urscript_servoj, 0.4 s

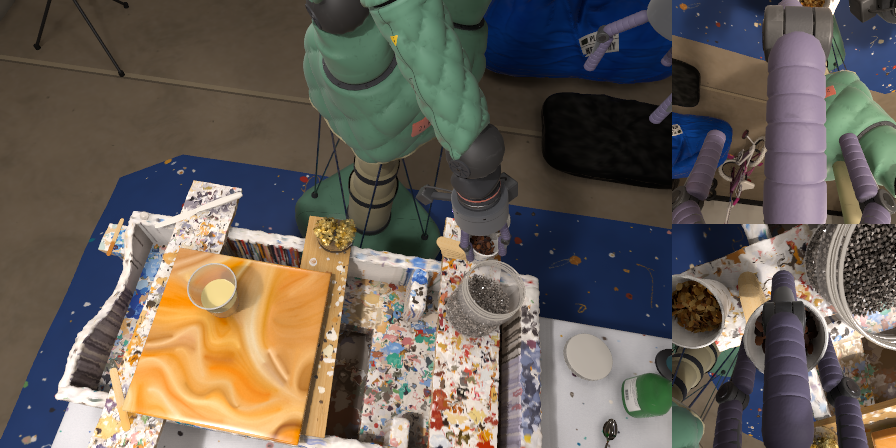R joints 5 4 33 107 -26 19 -43, 495 -195 332, 30 16 -94, 82 -54 17, 48. L joints -37 39 -14 78 -16 89 39, 492 -59 641, 0 0 -100, 0 -100 0, 102. Torso joints 355. Camera 618 -604 1075, -36 26 -89, 57 82 1
servoj([0.0920, 0.0767, 0.5782, 1.8660, -0.4538, 0.3272, -0.7504]) # right
rq_move(134) # right
servoj([-0.6506, 0.6742, -0.2391, 1.3680, -0.2776, 1.5568, 0.6846]) # left
rq_move(0) # left
set_torso([0.355])

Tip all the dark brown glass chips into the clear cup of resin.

servoj([0.1379, 0.0218, 0.5622, 1.9058, -0.4487, 0.3478, -0.7645]) # right
rq_move(141) # right
servoj([-0.6519, 0.6726, -0.2390, 1.3701, -0.2778, 1.5561, 0.6860]) # left
